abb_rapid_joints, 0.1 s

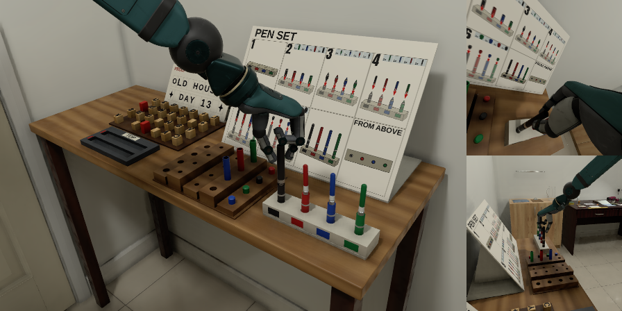R joints 20 35 99 6 0, 658 -201 927, 5 -2 -100, 94 -34 6, 5, tips 16 32 125, 16 61 126, 7 44 71. Torso joints 605. Camera 322 -692 1257, 39 78 -48, 88 -48 -7
MoveAbsJ [20.0,34.6,99.2,5.9,0.0], vmax, fine, tool0;
g_MoveTo 5.3;
Set_thumb [15.7,31.9,124.5];
Set_index [15.6,60.7,125.5];
Set_middle [6.8,43.8,70.6];
Set_torso [605.0];

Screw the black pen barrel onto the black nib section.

g_MoveTo 5.2;
Set_thumb [7.7,32.9,124.5];
Set_index [23.6,60.7,125.6];
Set_middle [6.8,43.7,69.8];
